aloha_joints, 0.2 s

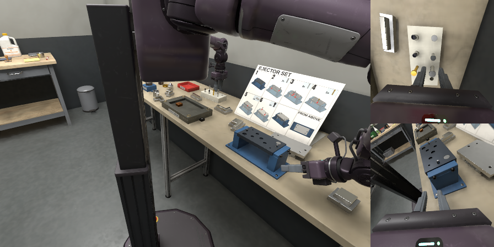R joints 78 41 -130 73 -27 58 -144, 409 -165 67, -39 72 -57, 92 28 -28, 26. L joints 34 65 -39 46 -74 -13 -2, 408 619 66, 0 -1 -100, 88 48 0, 32. Torso joints 916. Base. Camera -7 -592 510, 13 86 -49, 99 -15 1
[0.593, 1.138, -0.680, 0.808, -1.289, -0.220, -0.038, 0.29, 1.361, 0.709, -2.277, 1.270, -0.479, 1.008, -2.505, 0.23, 0.916, 0.000, 0.000, 0.000]

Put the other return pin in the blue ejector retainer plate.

[0.595, 1.136, -0.681, 0.803, -1.290, -0.220, -0.040, 0.00, 1.361, 0.709, -2.278, 1.270, -0.479, 1.008, -2.505, 0.23, 0.916, 0.000, 0.000, 0.000]
